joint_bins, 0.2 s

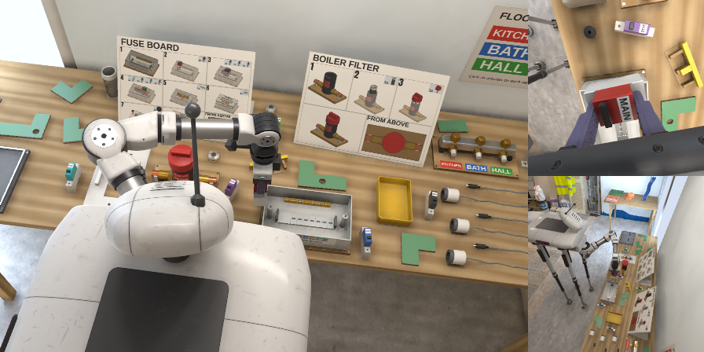R joints -50 109 84 127 72 83 8, 603 -101 1032, 0 0 -100, 100 9 0, 44. Torso joints 687. Base. Camera -193 -144 2237, 56 3 -83, 12 -99 5

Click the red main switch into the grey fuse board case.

153 130 132 123 128 126 120 79 128 128 128 128
